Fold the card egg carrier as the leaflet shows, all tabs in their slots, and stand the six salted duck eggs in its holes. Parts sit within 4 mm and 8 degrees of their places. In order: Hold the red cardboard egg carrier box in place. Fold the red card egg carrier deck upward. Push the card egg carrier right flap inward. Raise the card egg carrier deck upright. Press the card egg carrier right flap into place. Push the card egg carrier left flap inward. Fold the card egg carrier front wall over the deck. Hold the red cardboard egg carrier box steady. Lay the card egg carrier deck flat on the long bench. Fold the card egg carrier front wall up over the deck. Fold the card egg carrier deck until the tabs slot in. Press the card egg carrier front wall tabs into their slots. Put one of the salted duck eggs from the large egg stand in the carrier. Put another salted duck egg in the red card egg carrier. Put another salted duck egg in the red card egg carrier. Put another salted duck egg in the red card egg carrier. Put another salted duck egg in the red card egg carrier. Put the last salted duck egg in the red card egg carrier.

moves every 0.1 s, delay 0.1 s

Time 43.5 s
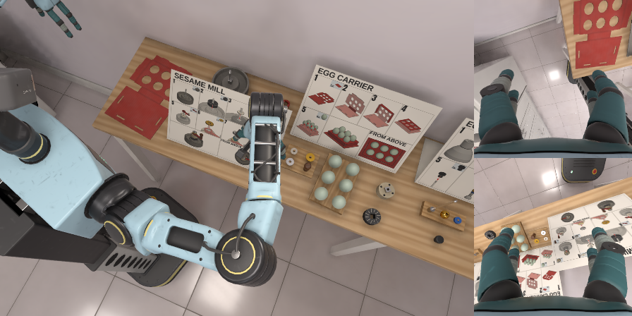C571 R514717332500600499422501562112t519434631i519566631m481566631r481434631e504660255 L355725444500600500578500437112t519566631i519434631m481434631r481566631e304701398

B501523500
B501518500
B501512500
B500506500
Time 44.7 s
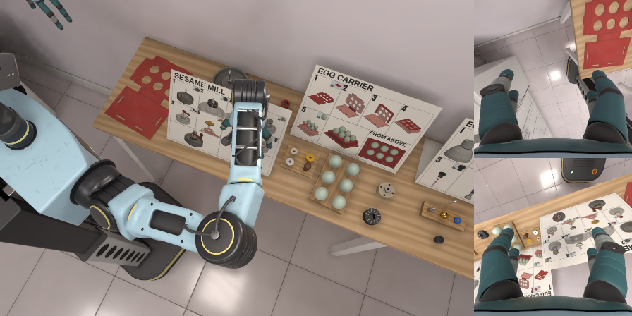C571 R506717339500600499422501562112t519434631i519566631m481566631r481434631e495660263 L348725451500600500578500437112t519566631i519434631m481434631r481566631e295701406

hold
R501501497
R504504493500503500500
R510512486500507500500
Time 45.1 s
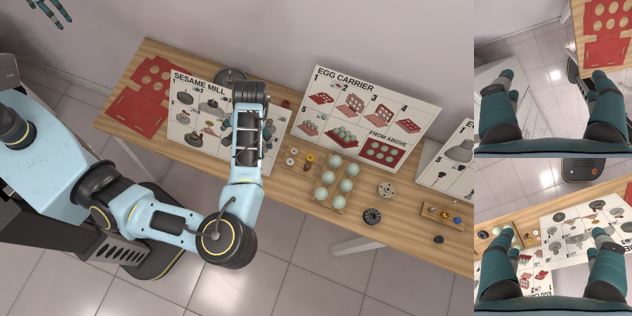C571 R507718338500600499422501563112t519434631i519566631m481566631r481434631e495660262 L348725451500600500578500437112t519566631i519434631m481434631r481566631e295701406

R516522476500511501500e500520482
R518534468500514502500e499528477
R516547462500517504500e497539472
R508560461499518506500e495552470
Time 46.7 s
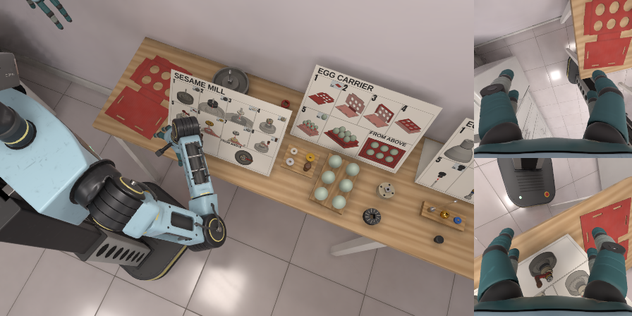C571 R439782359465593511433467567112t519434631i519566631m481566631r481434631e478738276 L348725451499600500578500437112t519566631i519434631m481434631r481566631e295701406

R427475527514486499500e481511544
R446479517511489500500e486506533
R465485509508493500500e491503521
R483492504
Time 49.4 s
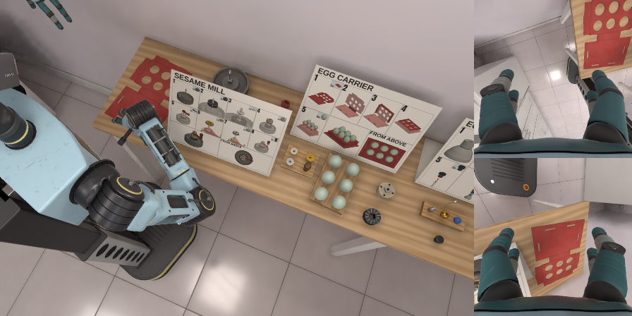C571 R411773370464591521422458547112t519436631i519564631m481564631r481436631e470744295 L349726451499600500574500433112t519564631i519436631m481436631r481564631e295698406

R502507503t500504500i500496500m500496500r500504500 L518509498500522500500t500489500i500511500m500511500r500489500
R502507504t500504500i500496500m500496500r500504500 L519509498500522499500t500489500i500511500m500511500r500489500
R502508504t500504500i500496500m500496500r500504500 L518510497500522499500t500489496i500511498m500511498r500489498
R501508504t500504500i500496500m500496500r500504500 L520510497500522499500t500489491i500511493m500511493r500489493
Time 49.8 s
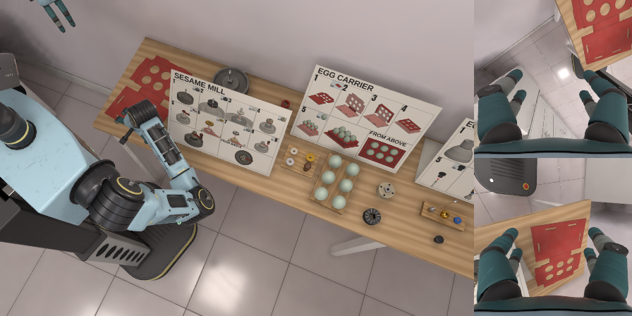C571 R412775371464591521422458547102t519441631i519560631m481560631r481441631e469744296 L354729450498600500557501418086t519551631i519448631m481448631r481552631e295691407

R500508504t500504500i500496500m500496500r500504500 L520511497500522499500t500484484i500513487m500513487r500488487
R500508504t500504500i500496500m500496500r500504500 L520511497501522499500t500485484i500516483m500516483r500484483
R501507503t500504500i500496500m500496500r500504500 L519512497501522500500t500488488i500513486m500513486r500486486
R502507503t500504500i500496500m500496500r500504500 L518513497500522500500t500492492i500510489m500510489r500490489
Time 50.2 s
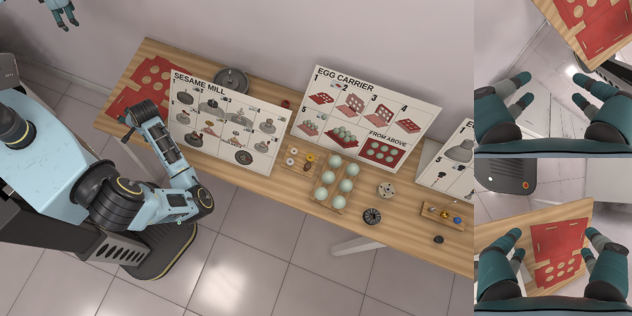C571 R412778373464591521422458547092t519446631i519555631m481555631r481445631e469744296 L361733450499600500533500406051t519531617i519465621m481465621r481536621e300699411

R501507504t500504500i500496500m500496500r500504500 L518513497500522500500t500494496i500508493m500508493r500492493
R501507505t500504500i500496500m500496500r500504500 L518514497500522499500t500497498i500506497m500506497r500495497
R500507504t500504500i500496500m500496500r500504500 L518514497501522499500t500498499i500501498m500501498r500499498
R501507504t500504500i500496500m500496500r500504500 L518514498500522500500t500497499i500503498m500503498r500497498
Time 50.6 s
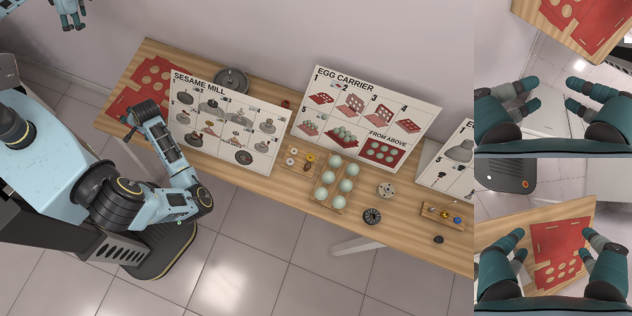C571 R412781375464591521422458547083t519451631i519550631m481550631r481450631e468744297 L367738450499600500506500400031t519523609i519476610m481476610r481524610e305705413

R501507503t500504500i500496500m500496500r500504500 L518514498500522500500t500499500i500501499m500501499r500498499
R501506504501500500500t500504500i500496500m500496500r500504500 L518514498500522500500
R501506504t500504500i500496500m500496500r500504500 L518515498501522499500
R501506504t500504500i500496500m500496500r500504500 L518515498501522499500
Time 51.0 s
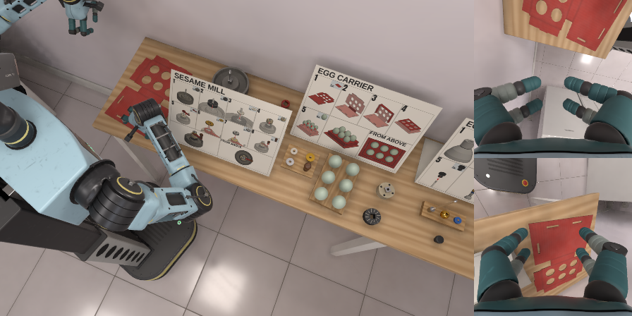C571 R412784377464591521422458547073t519456631i519546631m481546631r481454631e467745298 L375744450499600500475500403028t519521609i519478609m481478609r481522609e311710415

R501507504t500505500i500496500m500496500r500504500 L517515497500522500500
R502507504t500505500i500496500m500496500r500504500 L518516498500522500500
R502507504t500505500i500496500m500496500r500504500 L520516499500522500500
R502508503t500505500i500496500m500496500r500504500 L520516499501522499500
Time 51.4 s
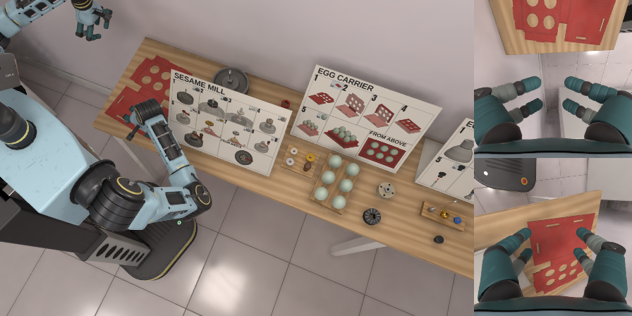C571 R413786379464591521422458546063t519462631i519541631m481541631r481459631e467745299 L381750450499600500450500413028t519522609i519478609m481478609r481522609e316713416

R502508503t500505500i500495500m500495500r500505500 L519516499501522499500
R502508503t500505500 L518516498501522500500
R502507504t500505500i500495500m500495500r500505500 L518517497500522500500
R502507504t500505500i500495500m500495500r500505500 L518517497500521500500
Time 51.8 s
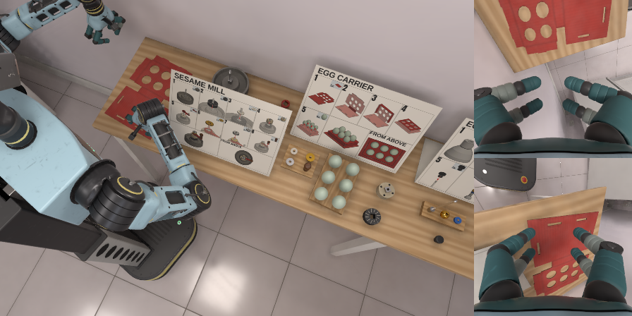C571 R413789381464591521422458546054t519467631i519537631m481537631r481463631e466745300 L387755450500600500431500428028t519522609i519478609m481478609r481522609e320715416

R502507504t500505500i500495500m500495500r500505500 L519517498500521500500
R501507504t500505500i500495500m500495500r500505500 L519518498501522499500
R501507504t500506500i500495500m500495500r500505500 L520520499501522499500
R501507504t500506500i500494500m500494500r500506500 L520520499501522499500
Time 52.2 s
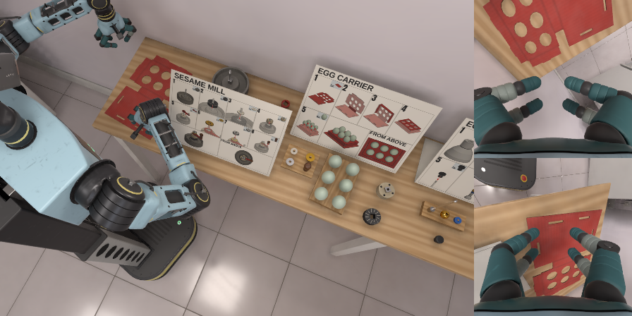C571 R414792383464591521422458546041t519474631i519531631m481531631r481469631e465745301 L395763450500600500412500452028t519522609i519478609m481478609r481522609e327718417

R501506504t500506500i500494500m500494500r500506500 L520520499500522500500
R501506504t500506500i500494500m500494500r500506500 L519521499500522500500
R500506504t500506500i500494500m500494500r500506500 L519522498500522500500
R500506504t500506500i500494500m500494500r500506500 L519522498501522500500
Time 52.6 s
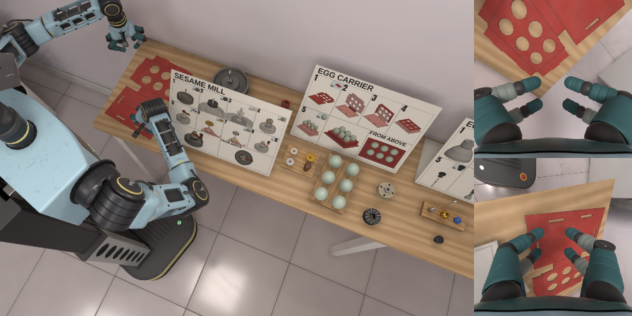C571 R414795385464591521422458546027t519482631i519525631m481525631r481475631e464745303 L402771450500600499403500477028t519522609i519478609m481478609r481522609e334720417

R500506504t500506500i500494500m500494500r500506500 L519521498501522499500
R500507504t500506500i500494500m500494500r500506500 L519521498501522499500
R501508504t500506500i500494500m500494500r500506500 L519521498501522499500
R501508504t500506500i500494500m500494500r500506500 L519522498501522500500
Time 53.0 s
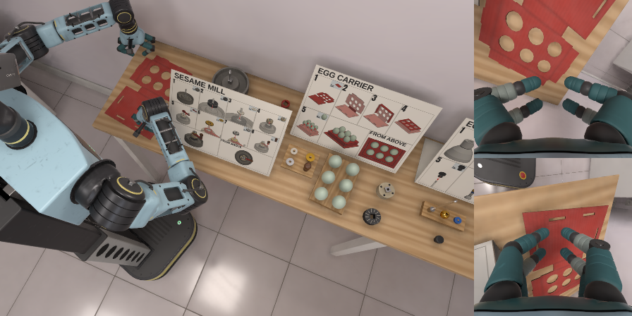C571 R414797387464591521422458546013t519489631i519518631m481518631r481482631e463745304 L409779450500600500400500505028t519522609i519478609m481478609r481522609e341722417

R501507504t500506500i500494500m500494500r500506500 L519523498500522500500
R501507504i500494500m500494500r500506500 L518524499500522500500
R502508504i500494500m500494500r500506500 L518524499501522499500
R501507504i500494500m500494500r500506500 L518525499501522499500
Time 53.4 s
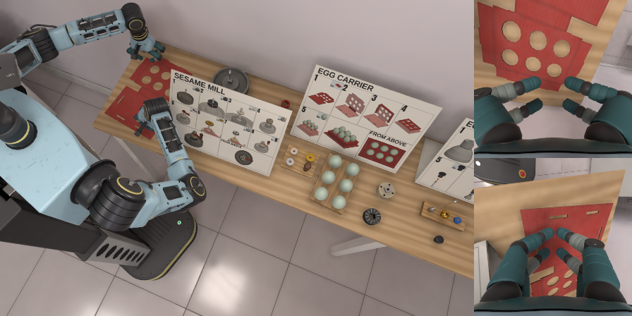C571 R415800389464591521422458546000t519495631i519511632m481511632r481489632e462745305 L415788450500600499405500531028t519522609i519478609m481478609r481522609e349723415

R501506504i500494500m500494500r500506500 L517523499501520499500
R500504502t500504498i500493497m500494497r500506497 L512516498501514500500
Rt500506497i500492496m500493496r500507496 L506507498
Rt500504498i500495497m500496498r500504498
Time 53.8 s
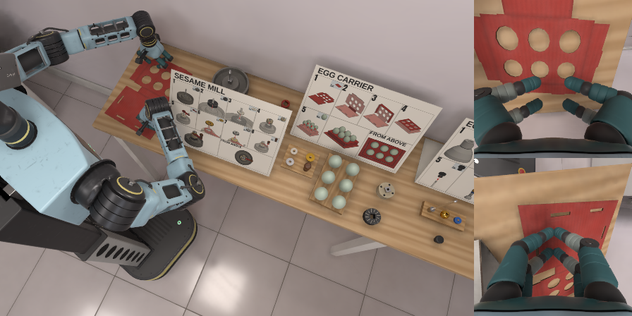C571 R415802390464591521422458546000t519495631i519508632m481506631r481494631e461745307 L421795450500600500414500551028t519522609i519478609m481478609r481522609e355724414

Ri500494497m500496498r500504498
hold
hold
Ri500495497
